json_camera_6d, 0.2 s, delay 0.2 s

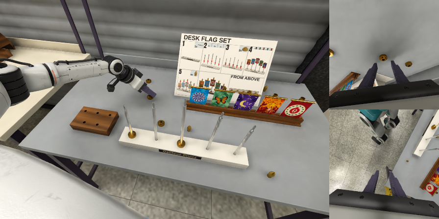R 425 165 149, 0 67 74, -8 -74 67, 38. L -75 -92 781, 45 27 85, -64 -57 52, 51. Base. Head 25 48. Camera 560, 0 -67 -74
{"right": {"position": [0.425, 0.165, 0.149], "rotation": [-0.997, 0.058, -0.058, -0.082, -0.741, 0.666], "gripper": 0.038}, "left": {"position": [-0.075, -0.092, 0.781], "rotation": [-0.624, 0.778, 0.078, -0.642, -0.567, 0.516], "gripper": 0.051}, "base": [0.000, 0.000, 0.000], "head": [0.436, 0.836]}

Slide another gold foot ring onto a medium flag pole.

{"right": {"position": [0.425, 0.165, 0.149], "rotation": [-0.997, 0.058, -0.058, -0.082, -0.741, 0.666], "gripper": 0.038}, "left": {"position": [-0.076, -0.085, 0.788], "rotation": [-0.629, 0.774, 0.074, -0.642, -0.571, 0.512], "gripper": 0.051}, "base": [0.000, 0.000, 0.000], "head": [0.433, 0.835]}
